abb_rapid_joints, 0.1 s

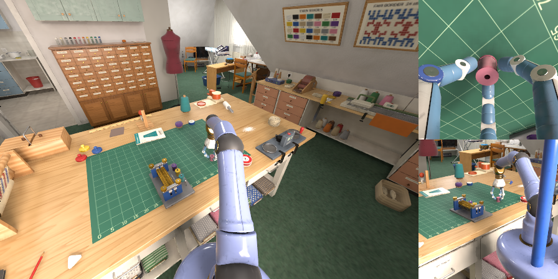R joints 33 58 14 53 -13 70 -135, 611 -281 31, 0 0 -100, -41 91 0, 32, tips 0 -25 147, 20 11 146, -22 12 147. Torso joints 530. Camera 15 105 689, 68 -42 -60, -52 -85 0
MoveAbsJ [33.3,57.9,14.2,53.3,-12.8,70.2,-135.1], vmax, fine, tool0;
g_MoveTo 32.3;
Set_thumb [0.0,-24.5,147.1];
Set_index [20.3,10.9,146.3];
Set_middle [-21.5,12.4,147.0];
Set_torso [530.0];

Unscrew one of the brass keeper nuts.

g_MoveTo 41.7;
Set_thumb [0.0,-29.1,147.1];
Set_index [25.4,13.8,146.3];
Set_middle [-24.8,14.0,147.0];
